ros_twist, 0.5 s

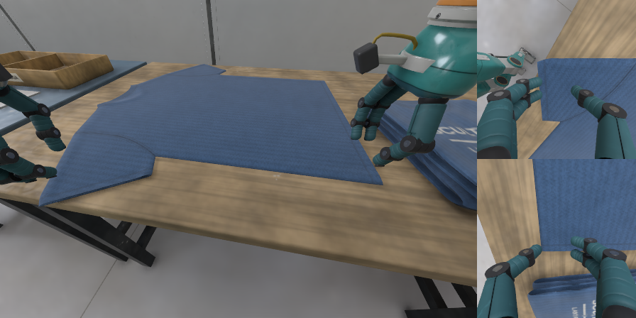R 449 -96 60, 0 0 -100, 97 25 0, 44, tips 0 -32 145, 12 30 146, -12 30 146. L 233 356 62, 0 1 -100, 75 66 1, 44, tips 0 32 146, 12 -30 147, -12 -30 147. Base. Head 22 45. Camera 184 30 223, 66 27 -71, 37 -93 0

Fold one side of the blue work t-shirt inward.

right_twist: {linear: {x: 0.000, y: -0.008, z: -0.009}, angular: {x: 0.00, y: 0.00, z: -0.05}}
right_gripper: {position: 0.045}
right_thumb: {thumb_x: 0.000, thumb_y: 0.000, thumb_z: 0.000}
right_index: {index_x: 0.000, index_y: 0.000, index_z: 0.000}
right_middle: {middle_x: 0.000, middle_y: 0.000, middle_z: 0.000}
left_twist: {linear: {x: -0.002, y: -0.005, z: -0.014}, angular: {x: 0.01, y: 0.00, z: 0.08}}
left_gripper: {position: 0.045}
left_thumb: {thumb_x: 0.000, thumb_y: 0.000, thumb_z: 0.000}
left_index: {index_x: 0.000, index_y: 0.000, index_z: 0.000}
left_middle: {middle_x: 0.000, middle_y: 0.000, middle_z: 0.000}
cmd_vel: {linear: {x: 0.000, y: 0.000}, angular: {z: 0.000}}
head: {pan: 0.00, tilt: 0.00}
